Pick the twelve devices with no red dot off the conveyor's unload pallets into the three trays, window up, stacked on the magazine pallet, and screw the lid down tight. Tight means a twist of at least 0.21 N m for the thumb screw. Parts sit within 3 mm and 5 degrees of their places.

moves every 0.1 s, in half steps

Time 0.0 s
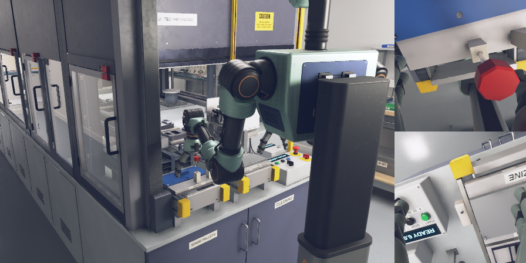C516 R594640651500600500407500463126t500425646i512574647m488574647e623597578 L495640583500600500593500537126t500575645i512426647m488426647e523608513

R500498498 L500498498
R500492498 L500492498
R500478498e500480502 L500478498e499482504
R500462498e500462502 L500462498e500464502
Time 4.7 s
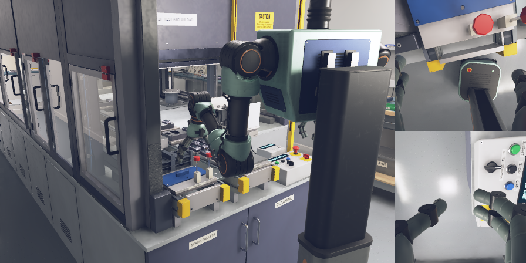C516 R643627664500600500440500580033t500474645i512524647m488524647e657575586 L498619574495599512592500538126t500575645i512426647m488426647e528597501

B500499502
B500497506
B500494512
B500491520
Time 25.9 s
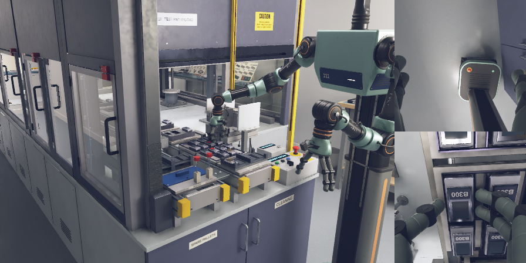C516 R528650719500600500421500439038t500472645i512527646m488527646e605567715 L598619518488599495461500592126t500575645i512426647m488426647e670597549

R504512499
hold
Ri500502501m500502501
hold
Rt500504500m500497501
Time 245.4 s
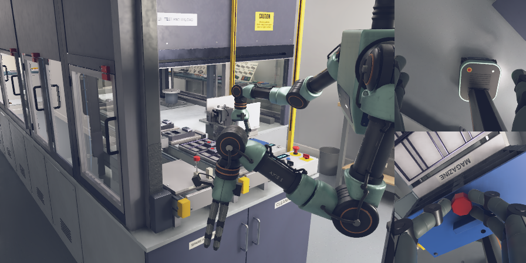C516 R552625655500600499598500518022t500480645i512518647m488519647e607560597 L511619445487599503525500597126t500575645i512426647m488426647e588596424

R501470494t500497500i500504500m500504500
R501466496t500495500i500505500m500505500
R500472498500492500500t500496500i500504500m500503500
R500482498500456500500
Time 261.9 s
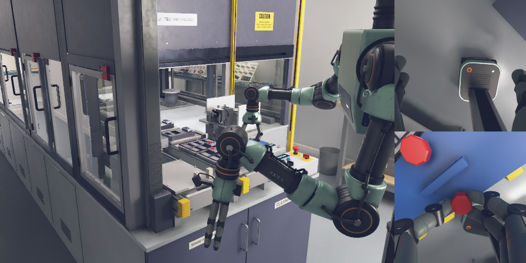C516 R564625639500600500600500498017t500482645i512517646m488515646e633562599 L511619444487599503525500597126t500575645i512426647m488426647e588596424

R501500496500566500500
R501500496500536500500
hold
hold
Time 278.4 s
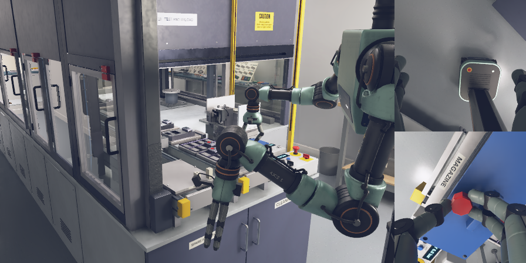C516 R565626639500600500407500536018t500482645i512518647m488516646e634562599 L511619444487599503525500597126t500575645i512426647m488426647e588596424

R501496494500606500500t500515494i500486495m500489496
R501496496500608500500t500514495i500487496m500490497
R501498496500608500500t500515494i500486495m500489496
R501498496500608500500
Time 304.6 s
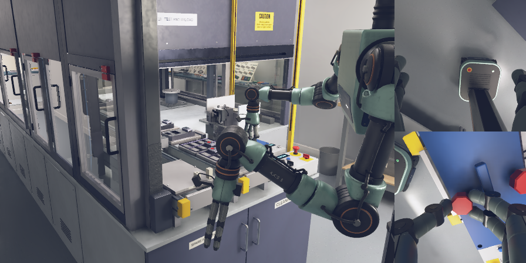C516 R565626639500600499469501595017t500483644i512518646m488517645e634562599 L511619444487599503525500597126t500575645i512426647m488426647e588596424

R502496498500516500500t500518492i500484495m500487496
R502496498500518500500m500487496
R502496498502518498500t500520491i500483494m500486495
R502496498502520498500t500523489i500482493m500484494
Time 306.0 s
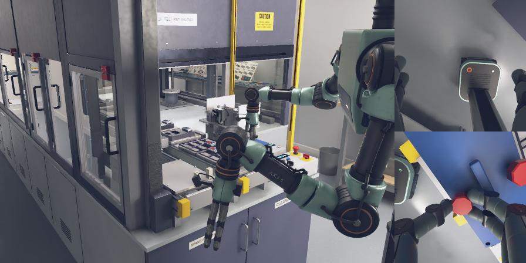C516 R564626639500600499484501599016t500483644i512517646m488516645e633562599 L511619444487599503525500597126t500575645i512426647m488426647e588596424

R502498498500498500500
hold
hold
hold
hold
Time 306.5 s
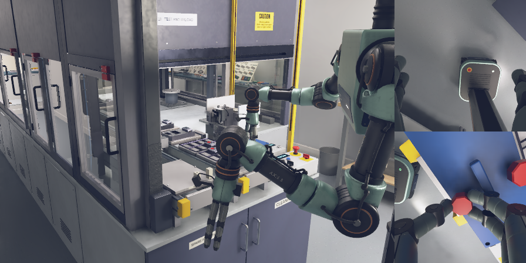C516 R564626639500600499483501598017t500483644i512517646m488516646e633562599 L511619444487599503525500597126t500575645i512426647m488426647e588596425

R502496498t500515493i500488495m500489496
Rt500504499i500497499m500497499
R502494498t500499500i500501500m500501500
R503490497t500498500i500502500m500503500
R503472497t500497500i500503500m500504500
R501452494t500495500i500505500m500506500
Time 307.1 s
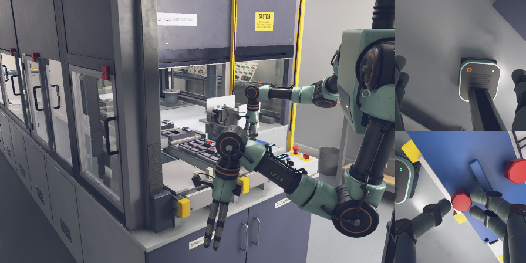C516 R564622639500600499483501599023t500480645i512520646m488520646e634561600 L511619445487599503525500597126t500575645i512426647m488426647e588596424

R501434486t500486501i500514500m500514501
R499428469t500482501i500518500m500518501
R495442441
R495458415m500509500
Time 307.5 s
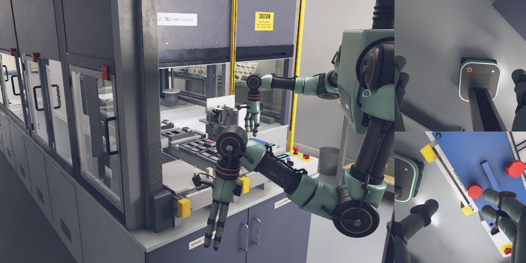C516 R564610630500600500483500599057t500462646i512537646m488536647e638554604 L511619444487599503525500597126t500575645i512426647m488426647e588596424

R495468405t500496500
R494470400
R493474404
R494476408
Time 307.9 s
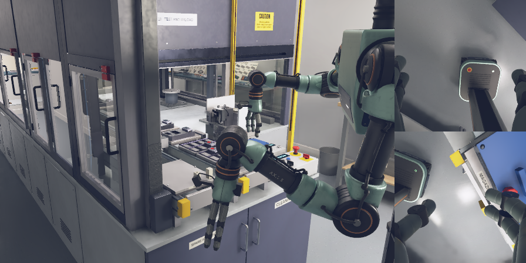C516 R562605610500600500483500599062t500460646i512539646m488539647e641552604 L511619444487599503525500597126t500575645i512426647m488426647e588596424

R496478429
R497484450
R498490471
hold
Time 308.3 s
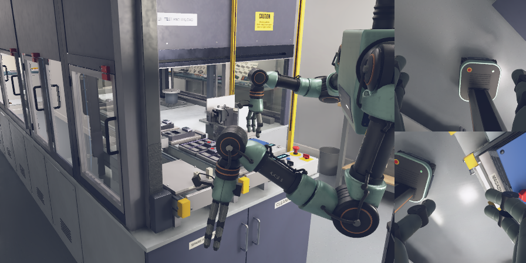C516 R561602601500600500483500599062t500460646i512539646m488539647e640557602 L511619444487599503525500597126t500575645i512426647m488426647e588596425

hold
hold
hold
hold
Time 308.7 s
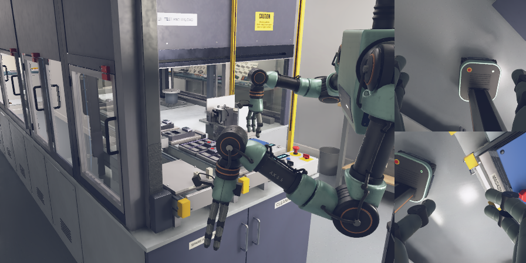C516 R561602602500600499483501599062t500460646i512539646m488539647e639557602 L511619444487599503525500597126t500575645i512426647m488426647e588596425

R503498497
hold
hold
hold
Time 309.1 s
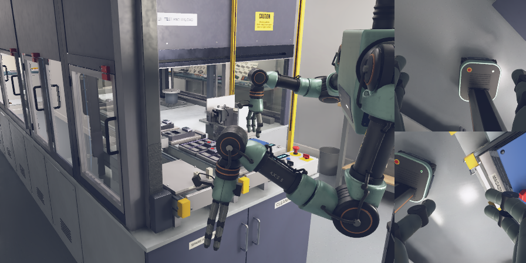C516 R561602601500600499483501599062t500460646i512539646m488539647e640557602 L511619444487599503525500597126t500575645i512426647m488426647e588596425

done
